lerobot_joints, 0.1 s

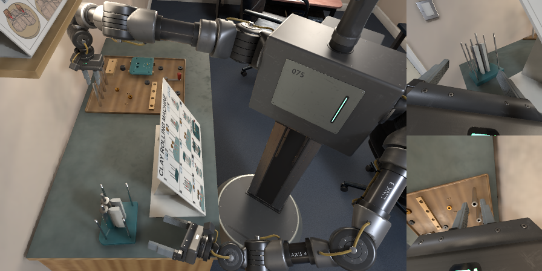R joints 105 50 107 61 69 22 -59, 284 -802 147, 0 0 -100, 58 -81 0, 27. L joints 57 4 -99 62 19 17 -144, 600 -182 121, 29 -96 0, -83 -25 -50, 110. Torso joints 778. Base. Camera 808 41 920, -56 -31 -77, -56 83 7
{"right_j1.pos": 105.2, "right_j2.pos": 49.6, "right_j3.pos": 106.9, "right_j4.pos": 61.2, "right_j5.pos": 69.1, "right_j6.pos": 21.9, "right_j7.pos": -58.9, "right_grip.pos": 25, "left_j1.pos": 57.5, "left_j2.pos": 4.4, "left_j3.pos": -98.8, "left_j4.pos": 61.8, "left_j5.pos": 18.7, "left_j6.pos": 17.3, "left_j7.pos": -144.1, "left_grip.pos": 100, "t1.pos": 778.2, "forward.pos": 0.0, "left.pos": 0.0, "turn_left.pos": 0.0}

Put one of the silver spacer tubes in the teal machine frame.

{"right_j1.pos": 102.9, "right_j2.pos": 49.9, "right_j3.pos": 109.1, "right_j4.pos": 60.9, "right_j5.pos": 68.1, "right_j6.pos": 20.9, "right_j7.pos": -58.9, "right_grip.pos": 25, "left_j1.pos": 57.5, "left_j2.pos": 4.4, "left_j3.pos": -98.8, "left_j4.pos": 61.7, "left_j5.pos": 18.6, "left_j6.pos": 17.3, "left_j7.pos": -144.1, "left_grip.pos": 100, "t1.pos": 778.2, "forward.pos": 0.0, "left.pos": 0.0, "turn_left.pos": 0.0}
